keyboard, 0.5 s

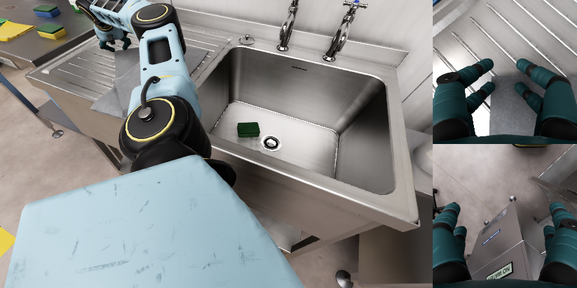R 428 268 -177, 0 100 0, -34 0 94, 112, tips 19 -66 131, 19 66 131, -19 66 131, -19 -66 131. L -388 371 762, -22 77 59, 94 0 34, 28, tips 19 22 131, 19 -22 131, -19 -22 131, -19 22 131. Camera 1302, 0 80 59, 100 0 0

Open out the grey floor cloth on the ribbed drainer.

L> d1 f5 s1
